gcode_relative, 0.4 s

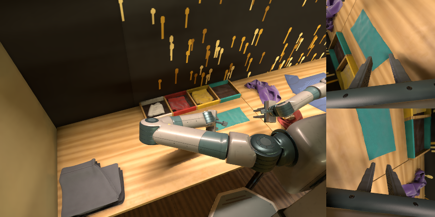R 509 -124 83, 60 2 -80, 77 -26 58, 30. L 490 164 88, 38 -52 -76, -76 30 -58, 46. Base. Camera -217 668 1097, 66 -15 -73, -23 -97 -1

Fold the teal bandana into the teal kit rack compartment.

T1 G91 G1 X0.4 Y-6.6 Z10.8 A5.2 B4.0 C-10.1 S29.7
T2 G91 G1 X21.5 Y-18.2 Z9.9 A7.7 B2.4 C-10.7 S55.1
